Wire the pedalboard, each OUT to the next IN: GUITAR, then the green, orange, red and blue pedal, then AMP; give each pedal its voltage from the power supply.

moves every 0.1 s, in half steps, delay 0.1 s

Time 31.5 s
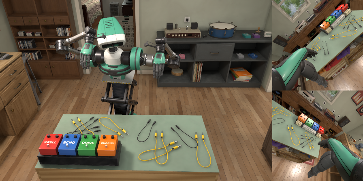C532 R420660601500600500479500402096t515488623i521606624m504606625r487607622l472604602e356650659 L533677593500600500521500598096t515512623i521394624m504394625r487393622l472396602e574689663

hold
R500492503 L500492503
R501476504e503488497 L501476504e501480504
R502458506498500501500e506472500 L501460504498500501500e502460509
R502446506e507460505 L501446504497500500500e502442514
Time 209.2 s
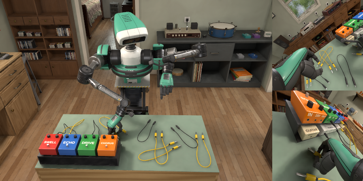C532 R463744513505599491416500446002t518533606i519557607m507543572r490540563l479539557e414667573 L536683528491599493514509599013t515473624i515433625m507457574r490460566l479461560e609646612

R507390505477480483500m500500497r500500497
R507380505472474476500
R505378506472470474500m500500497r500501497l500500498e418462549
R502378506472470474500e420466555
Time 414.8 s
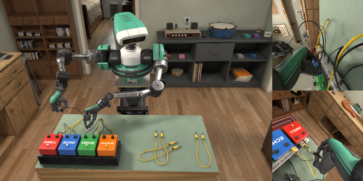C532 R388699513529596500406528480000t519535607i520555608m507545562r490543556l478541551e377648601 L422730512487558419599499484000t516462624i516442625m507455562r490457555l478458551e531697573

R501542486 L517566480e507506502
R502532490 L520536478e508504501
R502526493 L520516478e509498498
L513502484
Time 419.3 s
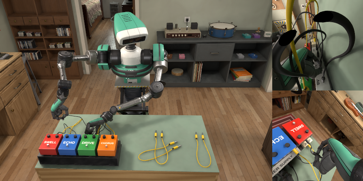C532 R388707510528596500406528480000t519535606i520555608m507545562r490543556l478541551e378650599 L426739500483552416598514489005t515468623i516440624m507456574r490460566l479461560e531701575

Lt500499500i500500499r500500499l500500499
L500500503t500509502i499492502m500500502r500500502l500500501
Lt500511502i499490502l500500502
L501500502
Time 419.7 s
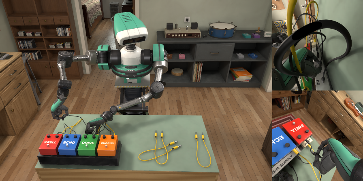C532 R388707510528596500406528480000t519535606i520555608m507545562r490543556l478541551e378650599 L426739501483552416598514489008t515469624i516437625m507456574r490460566l479461559e532701575

hold
hold
hold
L498500501504496492500
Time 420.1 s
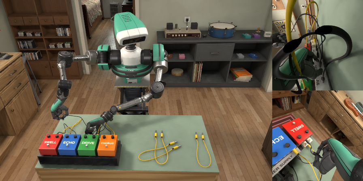C532 R388707510528596500406528480000t519535606i520555608m507545562r490543556l478541551e378650599 L426739501483552416598514489013t515473624i515434625m507456574r490460566l479461560e532701575

L496500501504492483500
L493502501506492482500
L496502498506494482500
L497500500504496489500
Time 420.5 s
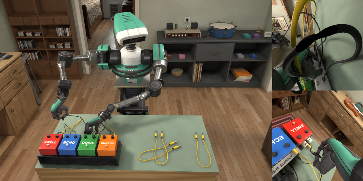C532 R388707510528596500406528480000t519535606i520555608m507545562r490543556l478541551e378650599 L425740501493556418600504493014t515473624i515434625m507456574r490460566l479461560e529697574

hold
hold
Lt500498500i500501500
Lt500496500i500504500
hold
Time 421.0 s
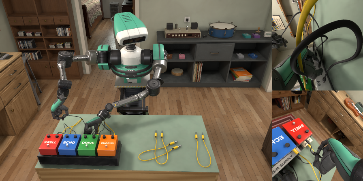C532 R388707510528596500406528480000t519535606i520555608m507545562r490543556l478541551e378650599 L425740501496557418600500495011t515472624i515435625m507456574r490460566l479461560e526695573

Lt500496500i500504500
Li500504500
Lt499497500i500504500
Lt499497500i500504500
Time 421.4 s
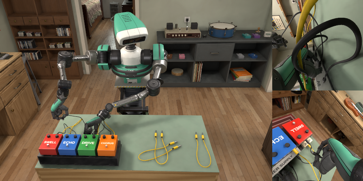C532 R388707510528596500406528480000t519535606i520555608m507545562r490543556l478541551e378650599 L425740501495557418600500495005t515468624i515439625m507456574r490460566l479461560e526695573

Lt500497500i501504500
Lt500496500i500504500
Lt500498500i500499500
Lt501495499i501506498l500500499
Lt501489497i502512496m500500497r500500497l500500497
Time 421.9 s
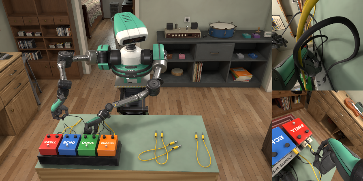C532 R388707510528596500406528480000t519535606i520555608m507545562r490543556l478541551e378650599 L425740501495557418600500495001t515465624i516442626m507456574r490460566l479461560e526695573

Lt502485495i503516494l501500497
Lm500500497r500500497
Lm500500497r500500497l501499497
Lm500500497
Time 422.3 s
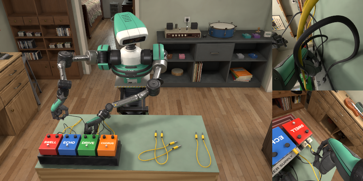C532 R388707510528596500406528480000t519535606i520555608m507545562r490543556l478541551e378650599 L425740501495557418600500495000t515464624i517444625m507456571r490460563l479461557e526695573

Lm500500497r500500497l500500498
Lm500500497r500500497l500500498
hold
Lm500500497r500499497l500499498
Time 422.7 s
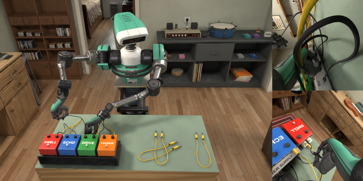C532 R388707510528596500406528480000t519535606i520555608m507545562r490543556l478541551e378650599 L425740501495557418600500495000t515464624i517444625m507456567r490460559l479460553e526695573

hold
Lm500500497l500499499
hold
L502498499503500500500t502480492i503521491m500499499r499498499l500499499
L500496497507500499500t502479491i503522490
L499494493507500499500t502479491
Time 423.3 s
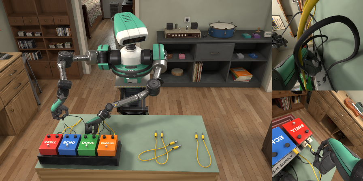C532 R388707510528596500406528480000t519535606i520555608m507545562r490543556l478541551e378650599 L425740501495558419600501495000t515463624i517444625m507455563r490458556l478458551e526694573

L499496490504500502500i503523490
L501496489502500509500t502479492
L502498487500500516500
L505500488500500516500
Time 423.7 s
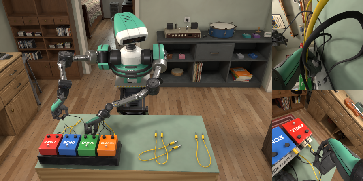C532 R388707511528596500406528480000t519535606i520555608m507545562r490543556l478541551e378650599 L425739501493561421600505495000t516463624i516444625m507455563r490457556l478458551e527694573

L505502488499500514500
L504500489499498511500
hold
hold
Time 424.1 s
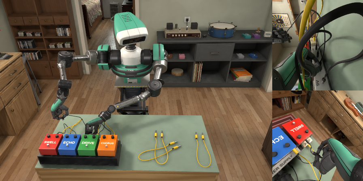C532 R388707511528596500406528480000t519535606i520555608m507545562r490543556l478541551e378650599 L425739500488560421599514495000t516464624i516445625m507455563r490457556l478458551e528698574

hold
Rt500509496i501491495 Lt502480492i504520491l500500501
Rt500510495i501491494 L503500495t500488496i502510496m500500503r500502503
L503500497t499500499i500498499m500503507r500501505l501501504
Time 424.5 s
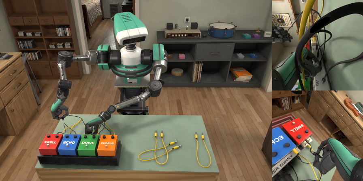C532 R388707511528596500406528480000t519535606i520555608m507545562r490543556l478541551e378650599 L425739500488560421599514495000t516464624i516445625m507455563r490457556l478458551e528698574

Lt499502500i499496500m499502510r500501506l501502505
L503500500t499507500i499492500r500501504
L503500503t499506501m500499504r500500502
L501500504t500508500i500493500r500500502l500500502
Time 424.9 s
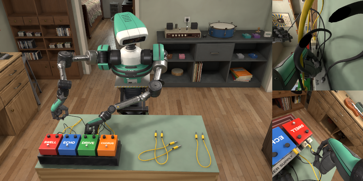C532 R388707510528596500406528480000t518535606i520555608m507545562r490543556l478541551e378650599 L426739499488560421599514496006t515468624i515438625m506457573r490459563l478460556e529698574

Lt500504500r500500502
Li499498500r500500502l500500502
L500496503r500500502
L500486516
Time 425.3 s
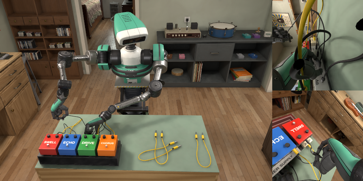C532 R388707510528596500406528480000t518535606i520555608m507545562r490543556l478541551e378650599 L426739500488560421599514496013t515473624i515433625m507456574r490459565l478460558e529698574

L502474533r500501501l501501501
L499468551
L495462562e523502496
L489448562
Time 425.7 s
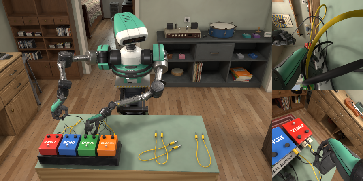C532 R388707510528596500406528480000t518535606i520555608m507545562r490543556l478541551e378650599 L425735506488560421599514495014t515473624i515433625m507456574r490460566l479461560e533699574

L489432552
R507502499498502507500 L505418527501500502500
R514504498496506514500 L527412501504500505500
R526510494494510526500 L558424469506500510500
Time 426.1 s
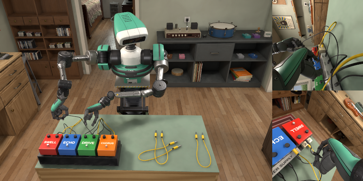C532 R389708510525597499405525480000t518535606i520555608m507545562r490543556l478541551e378650598 L425719516487560421599515495014t515473624i515433625m507456574r490460566l479461560e539694571

R538514492491512536500 L584444447510502515500
R545518491492514541500 L600458436510502518500
R543518492491514542500 L605460435510500518500e591468502
R542520493492514543500 L602464434509500516500e583462505
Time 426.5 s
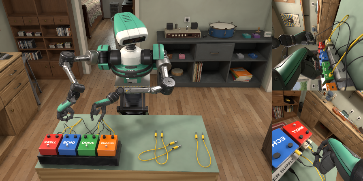C532 R396711508499600492401498489000t518535606i520555608m507545562r490543556l478541551e387649590 L443708506480563425596526496014t515473624i515433625m507456574r490460566l479461560e557689570

R539522493494514542500 L599464434507502518500e575454507
R539530488495514541500 L596472431507502518500
R537538482496514538500 L592480429509500516500e547464510
R526554478496510527500 L563502441505498512500e518502506
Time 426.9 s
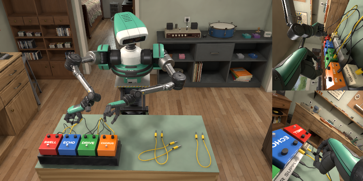C532 R403716506468594489405468500000t518535606i520555608m507545562r490543556l478541551e403652579 L463701492471564429592538497014t515473624i515433625m507456574r490460566l479461560e570680572

R512562471499504514500 L529524460502500506500
R500548469 L503530476
R497524471 L496520485500500500500
R499508483 L496510495
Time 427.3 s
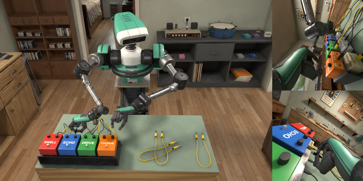C532 R405726501459591490409459503000t518535606i520555608m507545562r490543556l478541551e411660574 L470704484468564430591542498014t515473624i515433625m507456574r490460566l479461560e569683572

L500504500
hold
hold
hold
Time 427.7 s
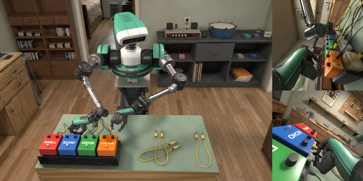C532 R405728498459591489409459503000t518535606i520555608m507545562r490543556l478541551e413662573 L469706483469564430591542498014t515473624i515433625m507456574r490460566l479461560e568684572

hold
L498500501
L497498500
hold
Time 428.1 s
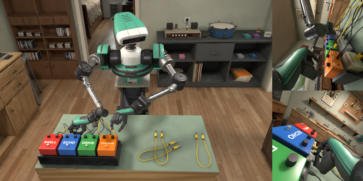C532 R405728498459591489409459503000t518535606i520555608m507545562r490543556l478541551e413662573 L469706483469564430591542498014t515473624i515433625m507456574r490460566l479461560e568684572

L498498501
hold
hold
R497498497497500500500t501512494i501488492
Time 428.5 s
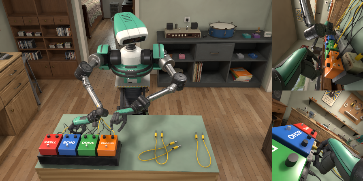C532 R405728498459591489409459503000t518535606i520555608m507545562r490543556l478541551e413662573 L469706483469564430591542498014t515473624i515433625m507456574r490460566l479461560e568684572

R496500493496500501500
R498500491i501488491
R501500492497500500500
R501498492t502512494
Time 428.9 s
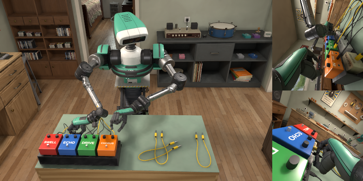C532 R404728497459590487409459504000t518535606i520555608m507545562r490543556l478541551e413662573 L469706483469564430591542498014t515473624i515433625m507456574r490460566l479461560e568684572

R499498493
R498498494
hold
L500500500
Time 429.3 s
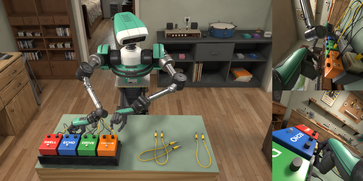C532 R404728496459590487409459504000t518535606i520555608m507545562r490543556l478541551e414663573 L469706484469564430591542498014t515473624i515433625m507456574r490460566l479461560e568684572

hold
hold
R500498494500502500500
R501498489
R500500484
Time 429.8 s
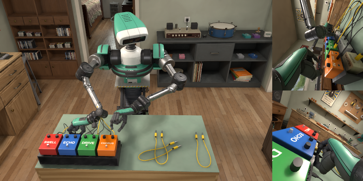C532 R404728495459590487409459504000t518535606i520555608m507545562r490543556l478541551e415663573 L469706484469564430591542498014t515473624i515433625m507456574r490460566l479461560e568684572

R499500483
hold
hold
hold
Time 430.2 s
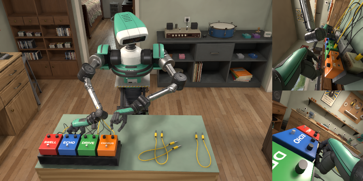C532 R404728493459590487409459505000t517536606i520555608m507545562r490543556l478541551e417665572 L469706484469564430591542498014t515473624i515433625m507456574r490460566l479461560e568684572

R499500496t502506497i501493496e507492499
R497500497t500501500i500499500e504494499
R499500498t500499500i500501500
R498500501
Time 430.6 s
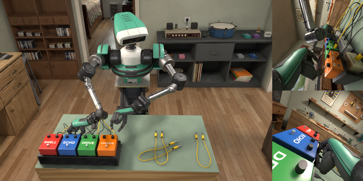C532 R404727493459590487409459505001t517535606i520555608m507545562r490543556l478541551e417664572 L469706484469564430591542498014t515473624i515433625m507456574r490460566l479461560e568684572

Ri500501500
R500500503
Rt500494501i499507500m500500501r500500501l500500501
R498500501t500489501i498513499m500499505r500498504l500500503
